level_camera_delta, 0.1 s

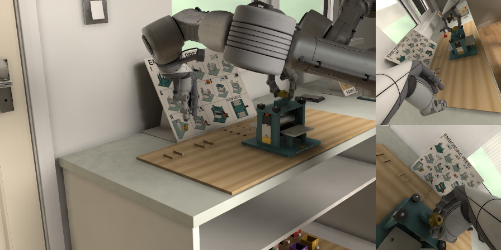R 280 345 1452, 13 98 12, -68 0 73, 29, tips 15 27 134, 26 73 135, 7 72 135, -11 45 62. L -9 330 1196, 5 100 -1, -25 0 -97, 23, tips 15 -31 134, 26 -70 136, 6 -71 135, -11 -44 71. Base. Camera 1281, -1 29 96, 100 3 0

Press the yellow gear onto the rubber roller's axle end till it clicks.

R513492512488502508485t500505499i499496499m500498499r500500500 L520511518498489487486t501493500i500505500m500507500r500500500 B500500500
